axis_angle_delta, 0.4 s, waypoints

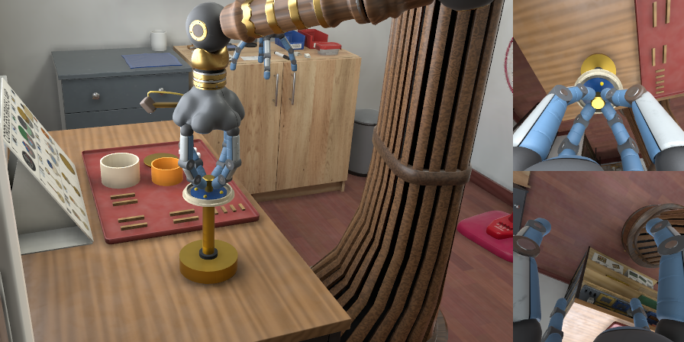R 297 -498 160, 0 0 -100, 0 100 0, 195, tips 0 -110 179, 109 0 179, 0 109 179, -109 0 179. L 506 517 208, 0 0 -100, 72 -69 0, 20, tips 0 19 179, 20 0 179, 0 -21 179, -20 0 179. Base. Camera 520 1507 681, -10 -90 -42, -100 9 4

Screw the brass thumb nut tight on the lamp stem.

right position: 0.0 0.0 0.0; rotation: 0.76 0.65 -0.02 0.1; thumb: 0.0 0.0 0.0; index: 0.0 0.0 0.0; middle: 0.0 0.0 0.0; ring: 0.0 0.0 0.0
left position: -0.1 0.0 -0.1; rotation: 0.00 0.00 -1.00 25.1; gripper: 0.5; thumb: 0.0 -1.0 -0.5; index: -1.4 0.0 -0.8; middle: 0.0 1.4 -0.7; ring: 1.4 0.0 -0.7
base: 0.0 0.0 0.0
